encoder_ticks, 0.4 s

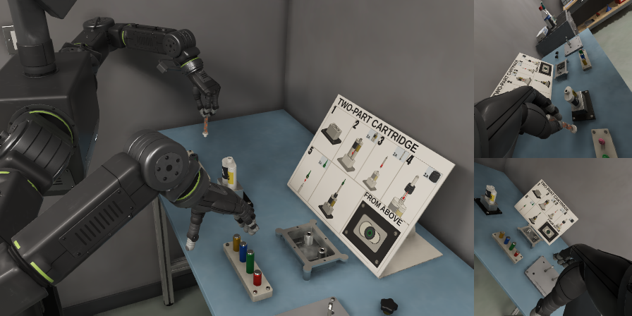R joints 134 103 -110 132 -86 76 -172, 371 -342 284, 0 0 -100, 91 42 0, 81, tips 13 -10 103, 18 89 104, 3 90 105, -11 90 102, -24 88 86. L joints 67 91 -62 134 95 -57 -2, 388 263 222, 0 1 -100, -71 71 1, 1, tips 13 -32 104, 19 -42 104, 5 -48 106, -9 -35 47, -18 -35 43. Torso joints 737. Camera 329 -943 772, 11 86 -50, 99 -12 0
3569,3215,801,3551,1073,2916,87,81,13,-10,103,18,89,104,3,90,105,-11,90,102,-24,88,86,2815,3079,1337,3570,3126,1402,2023,1,13,-32,104,19,-42,104,5,-48,106,-9,-35,47,-18,-35,43,737

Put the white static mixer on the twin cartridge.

3550,3215,816,3552,1074,2911,86,81,13,-10,103,18,89,104,3,89,105,-11,90,102,-24,88,86,2831,2906,1367,3552,3019,1315,2178,0,12,-43,100,18,-40,104,5,-38,101,-9,-36,47,-18,-35,43,737
